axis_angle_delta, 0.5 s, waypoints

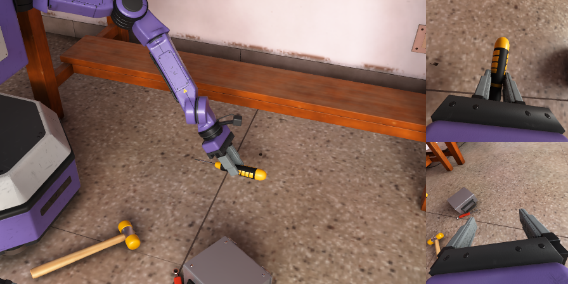R 529 -423 297, 77 29 -57, 34 -94 -1, 94. L 657 301 86, 58 -4 -81, -6 -100 0, 29. Camera 937 -729 1029, -25 74 -62, 94 33 1

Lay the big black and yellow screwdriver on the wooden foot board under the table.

right position: 0.0 0.0 0.0
left position: -1.5 4.1 3.3; rotation: -0.24 -0.69 0.69 1.1; gripper: 0.0
